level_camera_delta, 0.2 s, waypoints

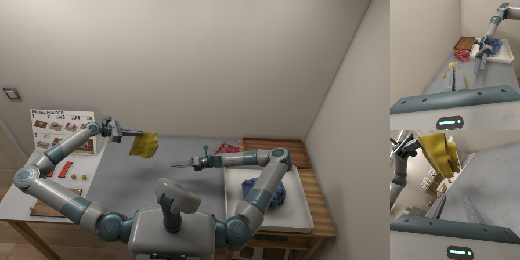R -99 1186 907, -95 30 10, 31 82 48, 57. L -286 1003 987, 84 42 33, 37 -2 -93, 3. Base. Camera 1349, 1 70 71, 100 -2 0

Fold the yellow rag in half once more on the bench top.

R494500500517494512500 L492496489501513501497 B500500500
